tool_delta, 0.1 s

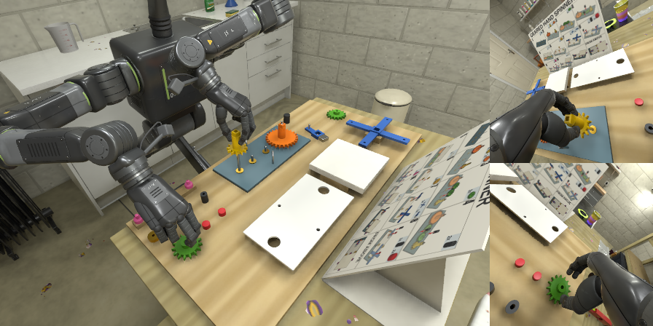R -165 449 333, 0 100 0, 78 0 -62, 40, tips 15 19 125, 24 74 125, 6 75 126, -10 41 66, -22 39 60. L -51 385 566, -1 100 -2, -96 0 28, 15, tips 15 -31 124, 24 -62 126, 7 -60 125, -10 -43 56, -22 -42 51. Base. Camera 519, -5 64 77, 100 8 0

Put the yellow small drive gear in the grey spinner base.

R500500500500500500501t500499500i500500500m500500500r500500500l500500499 L500500506500500500485t501486496i498508498m499507497r500500500l501501501 B500500500
